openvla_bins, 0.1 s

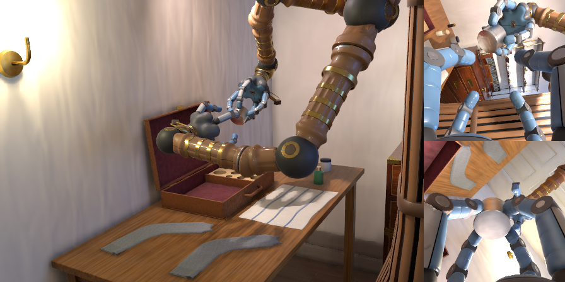R 116 -111 1731, -41 73 -54, -29 -67 -68, 53, tips 0 -37 178, 32 0 178, 1 36 179, -41 0 179. L 48 -62 1598, 63 -22 75, -48 -86 15, 89, tips 0 55 179, 54 0 179, 0 -54 179, -54 0 179. Base. Camera 1484, -5 -97 -25

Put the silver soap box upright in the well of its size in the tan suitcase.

125 127 123 122 127 131 49 128 128 128 128 128 128 128 128 128 128 128 128 129 130 133 137 128 117 116 128 128 128 128 128 128 128 128 128 128 128 128 128 128 128
